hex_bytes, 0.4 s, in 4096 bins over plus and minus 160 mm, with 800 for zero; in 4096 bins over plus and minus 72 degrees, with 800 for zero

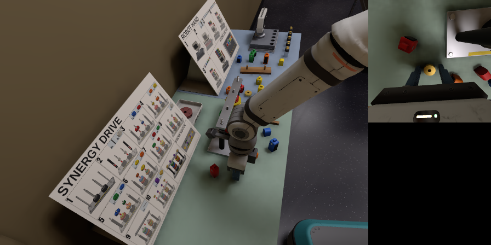R 94 624 354, 0 100 0, 37 0 93, 46. Camera 638, -9 73 67, 99 12 0

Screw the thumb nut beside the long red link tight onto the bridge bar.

8017FD7F9800800805F11
